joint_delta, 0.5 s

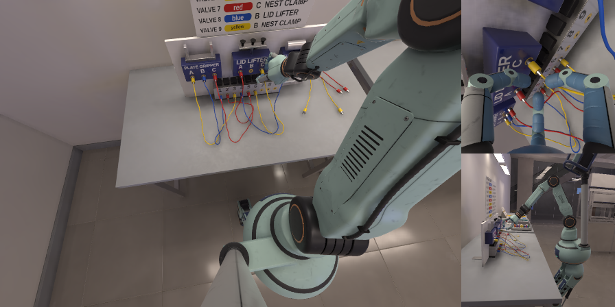R joints 11 14 122 104 20 74, 550 -32 185, 68 19 -71, -73 12 -67, 24, tips 0 -20 133, 17 10 132, -17 10 132. Torso joints 285. Base. Head -9 68. Camera 27 201 661, 37 -6 -93, -16 -99 0

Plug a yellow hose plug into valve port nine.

R511460545496508492519t500490500i509505500m491505500 B500500500
